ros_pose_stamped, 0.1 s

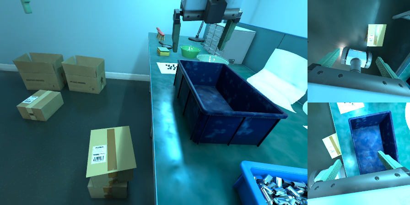R 320 -500 955, 34 -12 -93, 0 -99 13, 110. L 471 60 979, 0 0 -100, 0 -100 0, 110. Camera -65 -360 1036, 82 -9 -57, -4 -99 10
right_pose: {position: {x: 0.3200, y: -0.4998, z: 0.9550}, orientation: {x: 0.983, y: 0.010, z: 0.174, w: 0.064}}
right_gripper: {position: 0.1100}
left_pose: {position: {x: 0.4710, y: 0.0599, z: 0.9789}, orientation: {x: -1.000, y: -0.001, z: 0.000, w: 0.000}}
left_gripper: {position: 0.1100}

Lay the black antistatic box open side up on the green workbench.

finished: true
